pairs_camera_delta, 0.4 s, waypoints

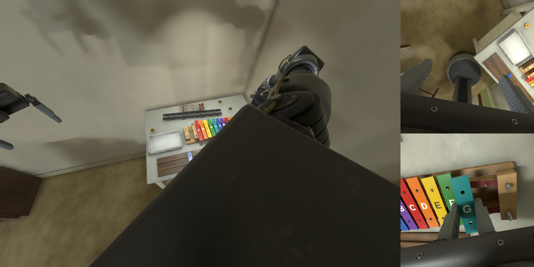R 322 -106 948, -21 57 79, 95 -8 31, 24. L -473 -7 377, 0 54 84, 66 -63 41, 110. Base. Head -49 57. Camera 817, 0 -54 -84

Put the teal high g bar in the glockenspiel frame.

R: position x=+0 y=+3 z=+6 rotation rx=+0.1 ry=+0.0 rz=+0.0 grip=-24 | L: position x=+0 y=+0 z=+0 | base forward=+0 left=+0 turn_left=+0.0 | head pan=+0.1 tilt=+0.0
